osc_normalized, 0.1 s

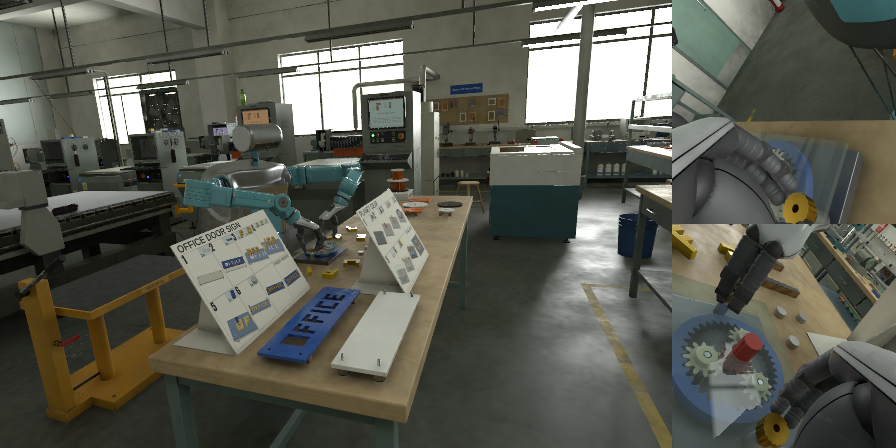R 488 -112 63, 1 4 -100, 59 80 4, 29, tips 15 24 124, 21 69 125, 4 68 125. L 455 53 66, 2 2 -100, 39 92 2, 28, tips 17 -25 124, 21 -68 125, 4 -67 124. Base. Camera 1463 -1292 518, -57 79 -23, 82 57 -6

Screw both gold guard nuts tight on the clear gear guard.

[0.005, 0.001, -0.001, 0.004, -0.013, 0.199, 0.38, 0.000, 0.000, 0.000, 0.000, 0.000, 0.000, 0.000, 0.000, 0.000, 0.000, 0.000, 0.000, -0.003, 0.000, 0.200, 0.44, 0.000, 0.000, 0.000, 0.000, 0.000, 0.000, 0.000, 0.000, 0.000, 0.000, 0.000, 0.000]
